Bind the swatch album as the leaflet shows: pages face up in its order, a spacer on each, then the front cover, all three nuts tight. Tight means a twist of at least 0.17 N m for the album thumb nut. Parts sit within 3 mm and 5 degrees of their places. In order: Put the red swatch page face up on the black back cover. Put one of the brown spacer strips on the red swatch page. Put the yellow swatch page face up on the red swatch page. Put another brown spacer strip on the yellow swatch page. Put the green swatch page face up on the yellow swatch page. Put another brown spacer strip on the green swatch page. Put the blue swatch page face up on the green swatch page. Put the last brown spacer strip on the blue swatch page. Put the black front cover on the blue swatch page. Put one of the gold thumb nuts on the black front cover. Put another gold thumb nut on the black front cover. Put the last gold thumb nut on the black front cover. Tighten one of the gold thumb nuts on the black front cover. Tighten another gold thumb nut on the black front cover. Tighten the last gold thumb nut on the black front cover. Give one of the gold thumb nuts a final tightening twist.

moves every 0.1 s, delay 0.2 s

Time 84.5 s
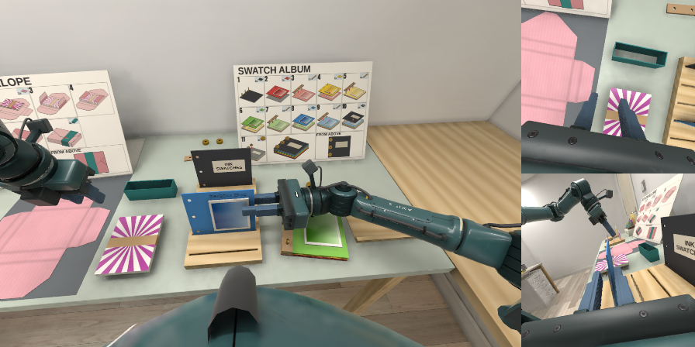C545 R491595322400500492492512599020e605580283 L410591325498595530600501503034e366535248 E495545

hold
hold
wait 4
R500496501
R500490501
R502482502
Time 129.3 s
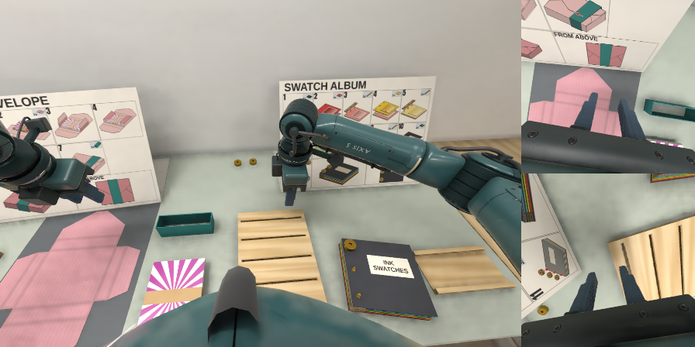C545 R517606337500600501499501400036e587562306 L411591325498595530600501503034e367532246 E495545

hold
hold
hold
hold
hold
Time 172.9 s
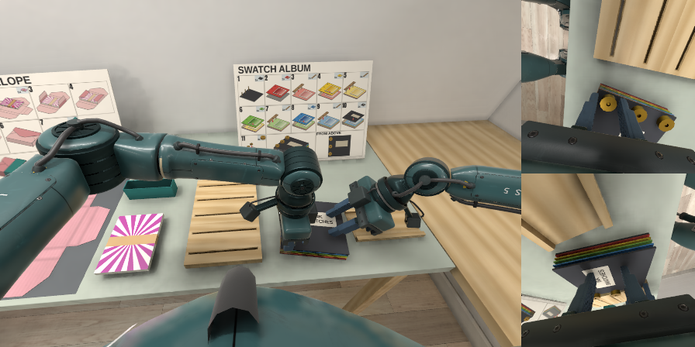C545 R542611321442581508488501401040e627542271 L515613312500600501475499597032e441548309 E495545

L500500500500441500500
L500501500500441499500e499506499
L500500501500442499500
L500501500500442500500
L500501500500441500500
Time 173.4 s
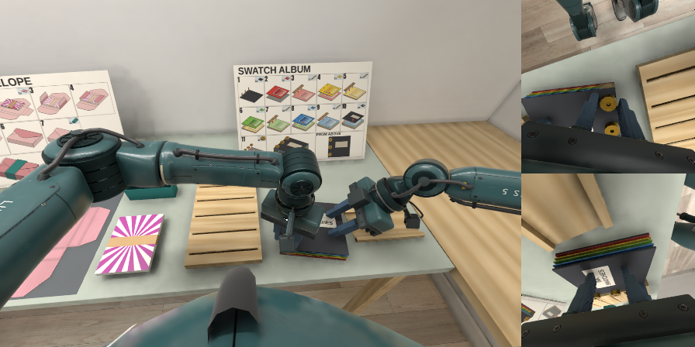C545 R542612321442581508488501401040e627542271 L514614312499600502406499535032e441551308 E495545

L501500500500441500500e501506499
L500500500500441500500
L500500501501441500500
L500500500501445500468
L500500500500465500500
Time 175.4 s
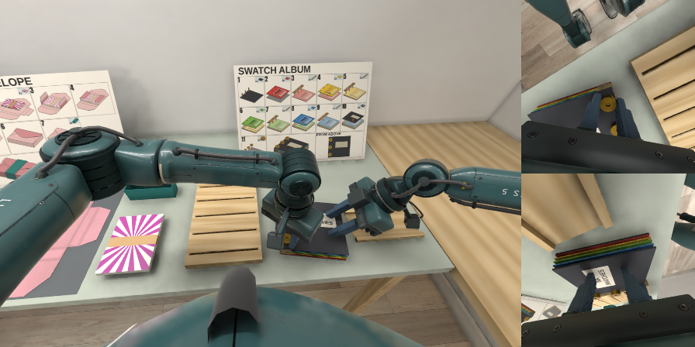C545 R542612321442581508488501401040e627542272 L514614312500600501429499571024e441550308 E495545

L501501501500560500500
L501501500500559500500e502493501
L501501500500558500500
L501501500500559500500
L501501500500559500500
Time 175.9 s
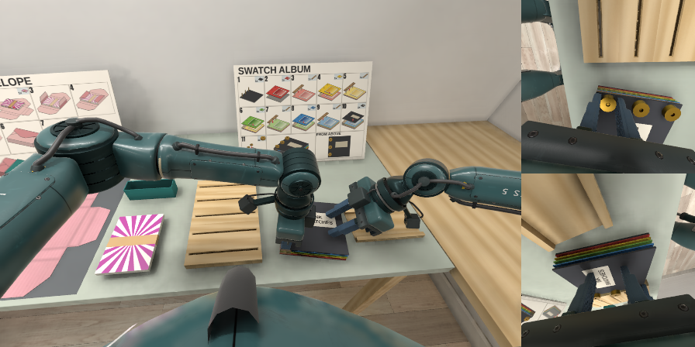C545 R542612321442581508488501401040e627542272 L515614313501600501537499593024e441546309 E495545

L501501500500558501500
L501501499500559501500e503493501
L501501499499560501500
L501501499499560500500
L501501500499559500500
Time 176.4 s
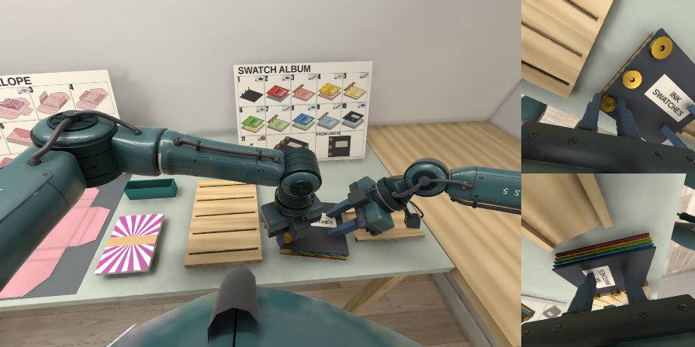C545 R542611321442581508488501401040e627542271 L516613312500600500599500513024e442543309 E495545

L501501500499558500500e500497500
L500501500499559500500
L500501500500559500500
L500500500500555500500e501497500
L500500500500536501500
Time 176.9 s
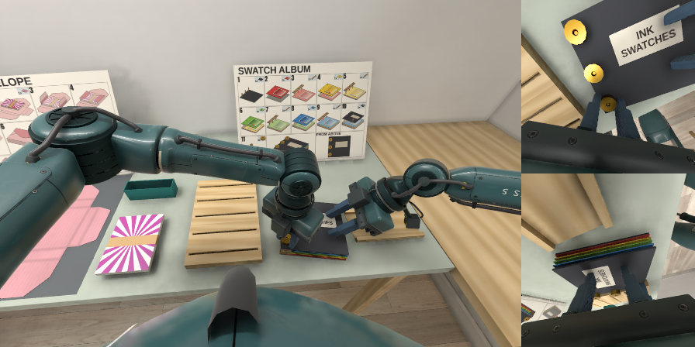C545 R542612321442581508488501401040e627542272 L516614311500600499569500427024e442543309 E495545

L500500500500514501500
hold
hold
L500500500500500500515
L500500500500500500509
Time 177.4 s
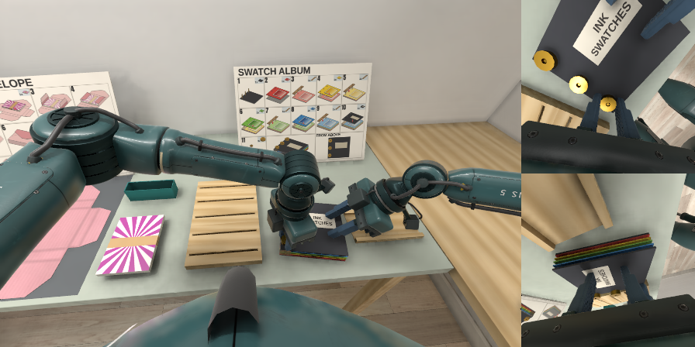C545 R542612321442581508489501401040e627543272 L516615311499600500532500405024e442543309 E495545

hold
hold
L500501501500496500500
L500501501500477500500
L500500500500455500500e499502500
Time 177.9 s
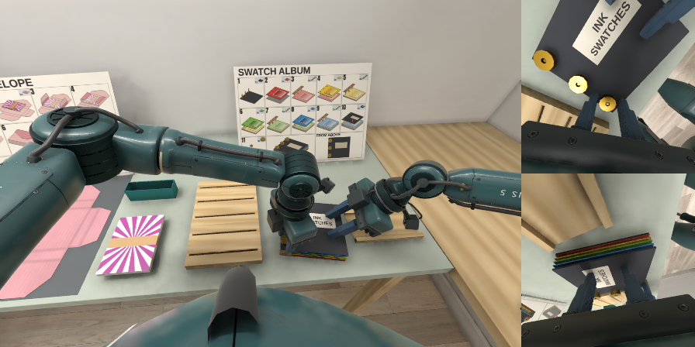C545 R542612321442581508489501401040e627543272 L515615311499600500533500405033e442543309 E495545

L500500500500444500500
L500500501500441500500e499502500
L500501501500441500500
L501501501500441500500
L501500501500442500500e501501500
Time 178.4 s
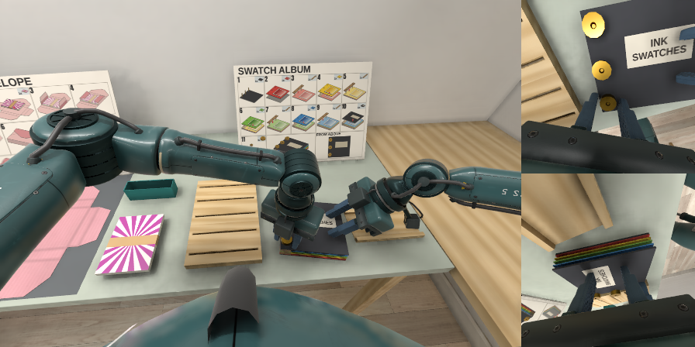C545 R542612321442581508489501401040e627542272 L516614312500600499596500472033e442544309 E495545

L500500501501442500500
L500500500501441500500
L500501500500441499500
L500501501500441500500
L500500501500441500500e501502500
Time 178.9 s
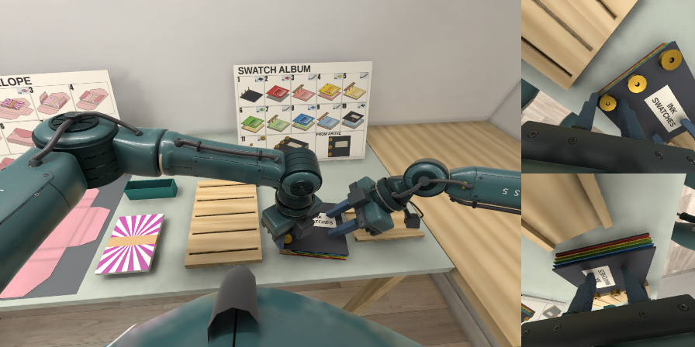C545 R542611321442581508488501401040e627542271 L515614312501600501572499569033e441546309 E495545

L501500500500442500500
L500500500500441500500
L500500500500441500500
L500501501500441500500
L500501501501441500500e499504499
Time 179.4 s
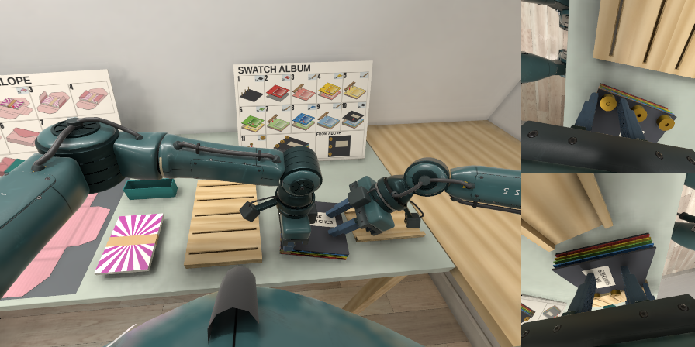C545 R542611321442581508488501401040e627542271 L515613312500600501475499597033e441548309 E495545

L500500501501441500500
L500500500500441499500
L500500500500440499500
L500500501500441500500e500505499
L501500500500442500500
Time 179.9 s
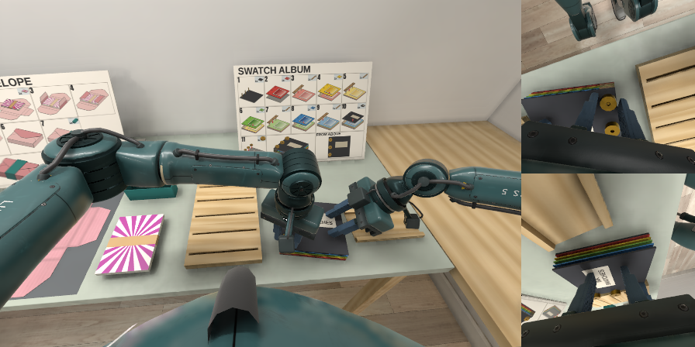C545 R542612321442581508488501401040e627542272 L514614312499600501403499525033e440552308 E495545

L501500500500442500500
L500500500500441500500
L499501501500441500500e499506499
L500500501501445500468
L500500500501464500500
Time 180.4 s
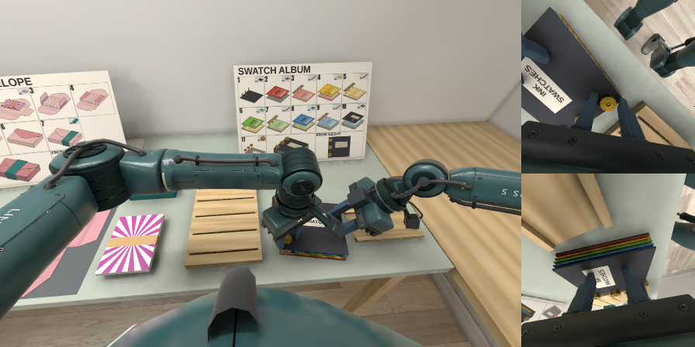C545 R542612321442581508488501401040e627542272 L515614311498600500423499436033e441556307 E495545

L501500500500486500500
hold
L501501500500504500500
L501501500500524500500
L500501500500545500500
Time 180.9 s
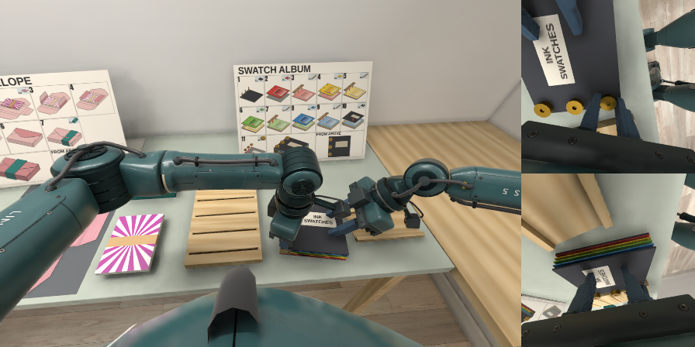C545 R542611321442581508488501401040e627542272 L515614311498600500455499411023e441557307 E495545

L500501500499556500500
L500501501499559500500e500490502
L500501501499559500500
L500501501500558500500
L500501501500559500500
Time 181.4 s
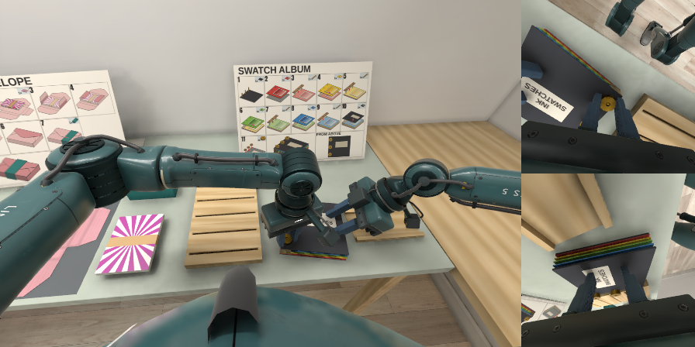C545 R542612321442581508488501401040e627542272 L514614311499600501401499484022e440553308 E495545

L500501501500558501500e502490502
L501501501500559501500
L501501501500558501500
L501501501500560501500
L501501501500559500500
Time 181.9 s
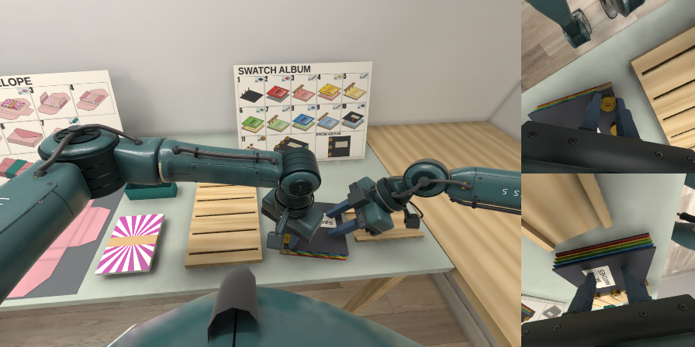C545 R542612321442581508488501401040e627542272 L514614312500600501437499578022e441549309 E495545

L501501501500559500500e502493501
L501501500500559500500
L501501500500559500500
L501501500500559501500
L501501500500559501500e504493501
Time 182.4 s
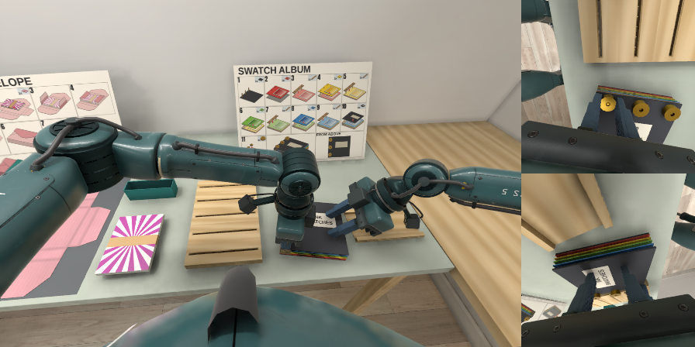C545 R542612321442581508488501401040e627542272 L515614313501600501527499596022e441547309 E495545

L501501500499559500500
L501502500499559500500
L501502500499558500500
L501502500500559501500e501497500
L500502500500559501500
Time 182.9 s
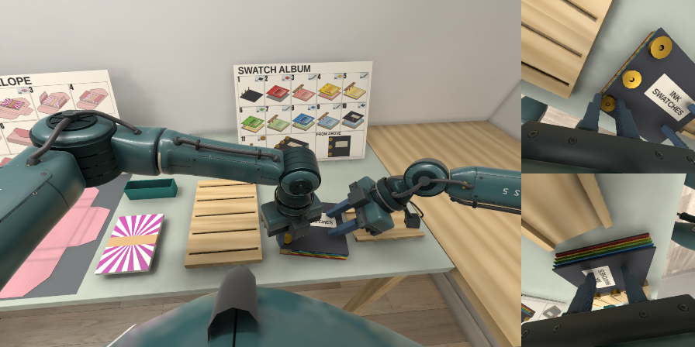C545 R542611321442581508488501401040e627542271 L516614312501600500599499513022e441544309 E495545

L500502500500559501500
L500502500499559501500e500497500
L500502500499559501500
L500502500500555501500
L499502500500536500500
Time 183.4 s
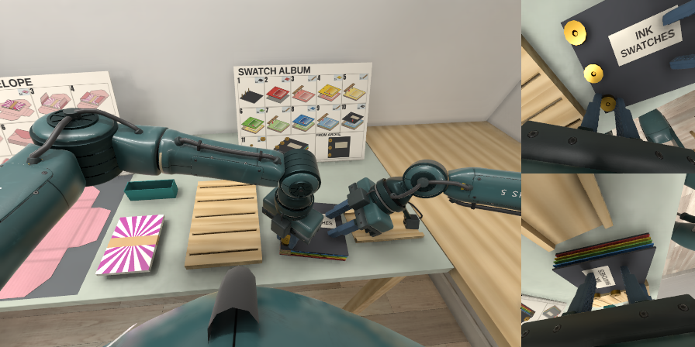C545 R542612321442581508488501401040e627543272 L516615312500600499568500427022e442544309 E495545

hold
hold
hold
L499501500500500501515
L499501500500500501510
L500501501
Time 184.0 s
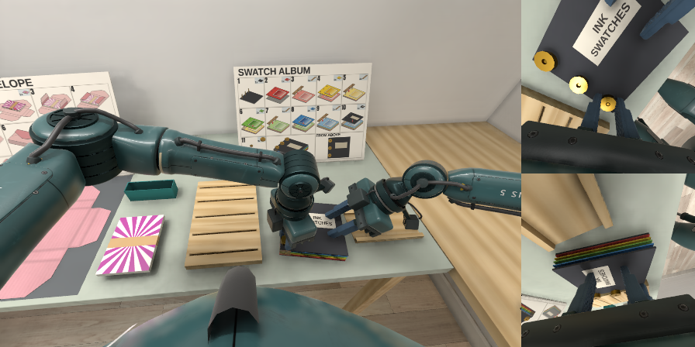C545 R542613321442581508488501401040e627543272 L516615311500600500532500405022e442543309 E495545

hold
L500501501500487500500e499499500
L500501501500464500500
L500500501500448499500e498502500
L501501501500442499500
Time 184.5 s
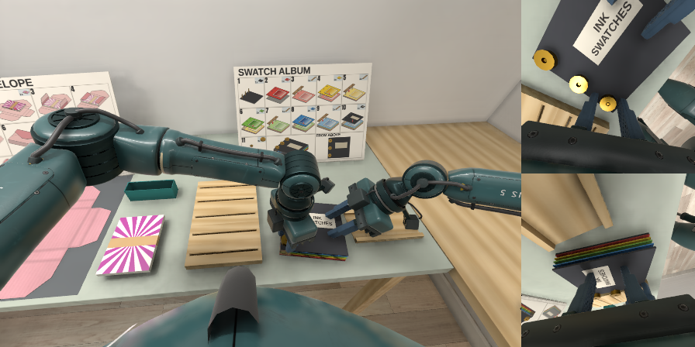C545 R542613321442581508488501401040e627543272 L515615311499600500544500410032e442544309 E495545

L501501501500441500500e499502500
L500501500500441500500
L500500500500442500500
L500500501500441500500e501502500
L501501501500441500500
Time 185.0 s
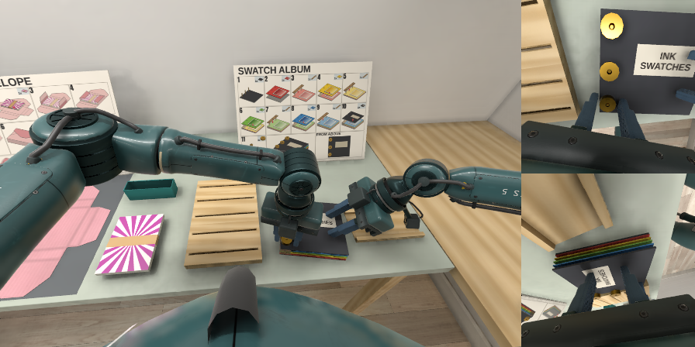C545 R542612321442581508488501401040e627542272 L516614312501600500600499492032e441544309 E495545

L501500500500441500500
L500500499500441500500
L500500500500441500500
L500500500500440500500e501502500
L500500501500441500500
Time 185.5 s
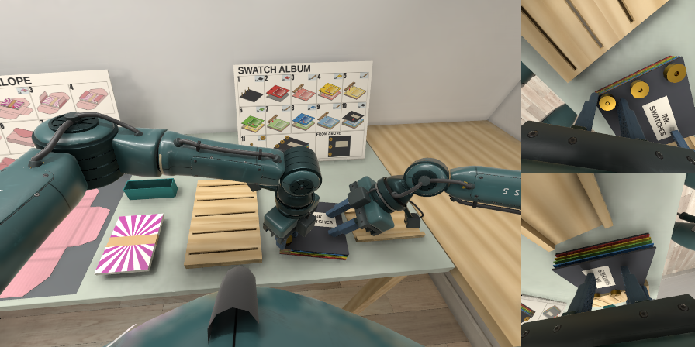C545 R542611321442581508488501401040e627542271 L515614312501600501556499583032e441546309 E495545

L500500501500442500500
L500501500500442500500
L500501500500442500500
L500500500501441500500e499504499
L500500501501441500500
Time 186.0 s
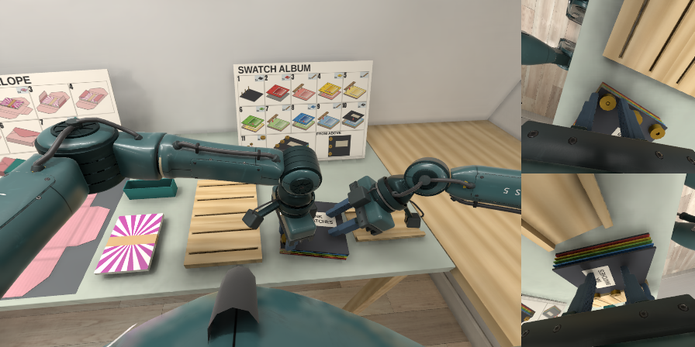C545 R542611321442581508488501401040e627542271 L515613312500600501455499589032e441549309 E495545

L500501500500442500500
L500501500500441499500
L500500501500441499500e499505499
L501500500500442500500
L501500501500442500500
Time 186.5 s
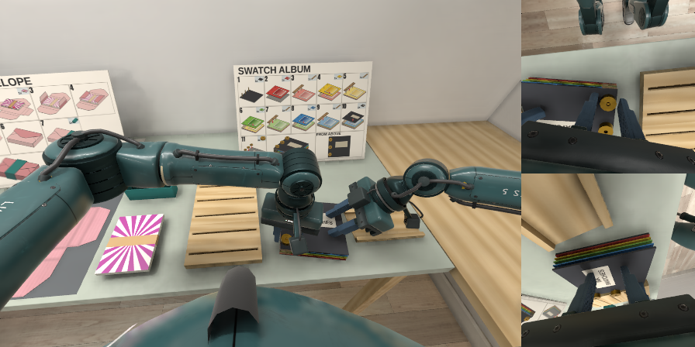C545 R542612321442581508488501401040e627542271 L514614312499600501401499515032e440552308 E495545

L500500500500441500500
L499501500500441500500e499508498
L500500500501454500468
L500500500500476500500
L500500500500493500500
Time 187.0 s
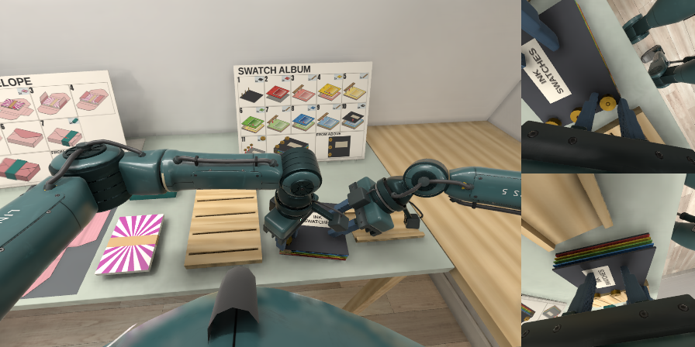C545 R542612321442581508488501401040e627542272 L515614311498600500445499416032e440557307 E495545

hold
hold
hold
L500501501500513500500
L500501501500537500500
L500501501500554500500
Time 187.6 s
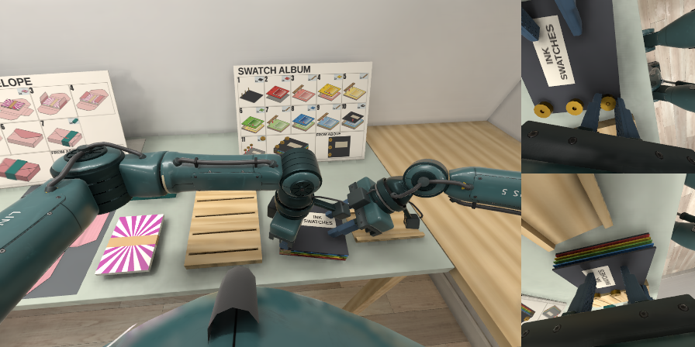C545 R542612321442581508488501401040e627542272 L515614311499600500455499411022e440557307 E495545

L500501501500559500500e501488503
L500501501500560500500
L500502501500562501500
L500502501500562501500
L500501501500560501500
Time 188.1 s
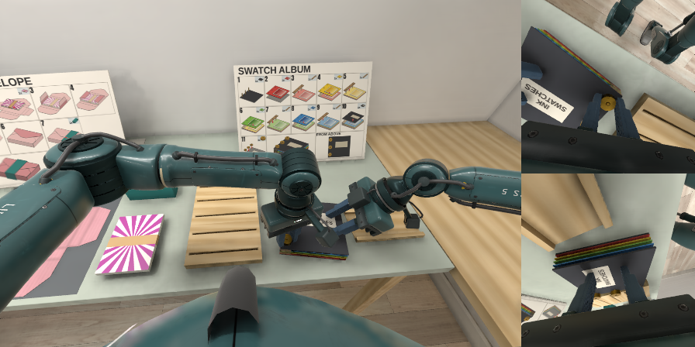C545 R542612321442581508488501401040e627542272 L514614311499600501403499476022e440553308 E495545

L501501501500561501500e501493501
L501501501500561501500
L501501501500561501500
L501501501500561501500e501493501
L501501500500561501500
